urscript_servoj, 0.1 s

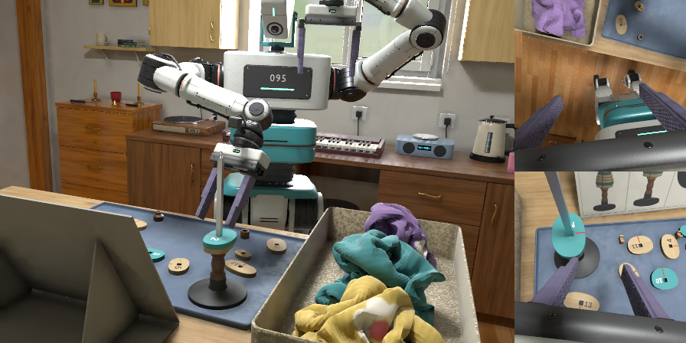R joints 96 18 -108 86 -117 85 -70, 604 -151 145, 46 -34 -82, -60 -80 -1, 73. L joints 126 31 -69 105 -46 115 -89, 280 120 455, 0 0 -100, 0 -100 0, 128. Torso joints 401. Base. Camera 1606 -98 514, -97 3 -25, 2 100 4
servoj([1.6819, 0.3183, -1.8805, 1.5059, -2.0426, 1.4754, -1.2302]) # right
rq_move(110) # right
servoj([2.1941, 0.5438, -1.1974, 1.8337, -0.7947, 2.0115, -1.5609]) # left
rq_move(0) # left
set_torso([0.401])
set_base([0.000, 0.000, 0.0000])

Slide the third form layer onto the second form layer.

servoj([1.6834, 0.3389, -1.8976, 1.5550, -2.0055, 1.5579, -1.0739]) # right
servoj([2.1925, 0.5451, -1.1979, 1.8377, -0.7957, 2.0094, -1.5600]) # left
set_torso([0.403])
set_base([0.000, 0.000, -0.0001])
